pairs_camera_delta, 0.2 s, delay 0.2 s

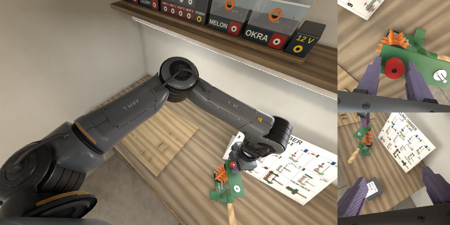R 535 342 100, -9 -15 98, 85 -52 0, 94. L 278 222 600, 0 61 79, 2 79 -61, 42. Base. Camera 841, 0 -61 -79

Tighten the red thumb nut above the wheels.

R: position x=+0 y=+0 z=+0 | L: position x=+0 y=+0 z=+0 rotation rx=+0.0 ry=-31.1 rz=-40.1 | base forward=+0 left=+0 turn_left=+0.0
